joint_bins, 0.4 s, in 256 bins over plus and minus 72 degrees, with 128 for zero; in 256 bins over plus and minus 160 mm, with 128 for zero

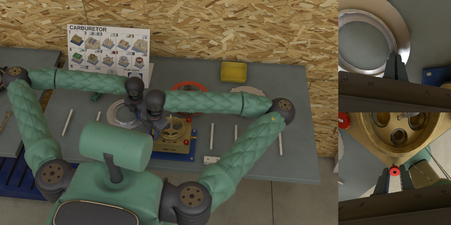R joints 91 34 -78 139 103 -92 -50, 433 -16 133, -9 8 -99, -42 -91 -3, 24. L joints 97 43 -101 124 -90 82 -116, 617 106 17, 0 0 -100, -27 -96 0, 3. Torso joints 527. Base. Camera -575 -334 1512, 63 15 -76, 21 -98 -2

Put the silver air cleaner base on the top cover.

127 128 127 128 126 128 128 1 128 128 128 128 128 128 128 1 128 128 128 128
